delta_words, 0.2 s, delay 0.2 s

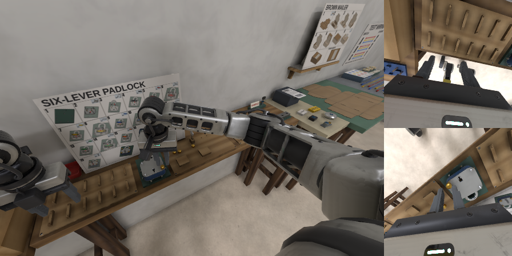R -103 415 316, 0 100 0, -100 0 -7, 20. L -345 396 164, 0 100 0, 88 0 48, 61. Base. Camera 488, 0 64 77, 100 0 0

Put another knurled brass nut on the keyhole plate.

R right 23 up 7 away 28 ccw 38 open 5 L right 0 B500500500
